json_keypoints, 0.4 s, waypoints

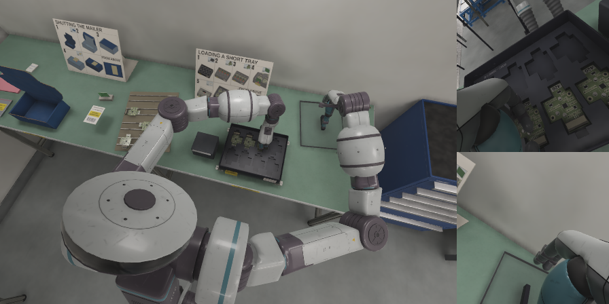R 788 -484 238, 0 0 -100, 100 0 0, 119, tips 21 -14 152, 30 130 154, 6 130 155. L 682 -232 49, 31 0 -95, 95 9 31, 6, tips 24 -39 133, 27 -76 135, 9 -55 93. Base. Camera 103 -201 1112, 39 11 -91, 25 -97 -1
{"right": {"points": [787.5, -483.9, 357.6, 718.0, -483.9, 237.6, 857.0, -483.8, 237.6], "thumb": [21.3, -13.6, 151.9], "index": [29.9, 129.6, 153.6], "middle": [5.8, 130.3, 154.5]}, "left": {"points": [644.3, -232.4, 163.2, 693.9, -231.3, 53.2, 669.4, -233.7, 45.2], "thumb": [24.5, -39.3, 133.4], "index": [26.9, -76.5, 134.8], "middle": [8.9, -54.7, 92.8]}, "base": [0.0, 0.0, 0.000]}

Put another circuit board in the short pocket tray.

{"right": {"points": [787.5, -483.7, 357.8, 718.0, -483.7, 237.8, 857.0, -483.6, 237.8], "thumb": [21.2, -13.5, 151.9], "middle": [5.7, 130.2, 154.5]}, "left": {"points": [644.8, -208.4, 204.0, 690.5, -206.7, 92.3, 665.7, -209.8, 85.1], "thumb": [24.3, -39.3, 133.5], "index": [26.8, -76.5, 134.8], "middle": [8.9, -54.7, 92.9]}, "base": [0.1, 0.0, 0.000]}
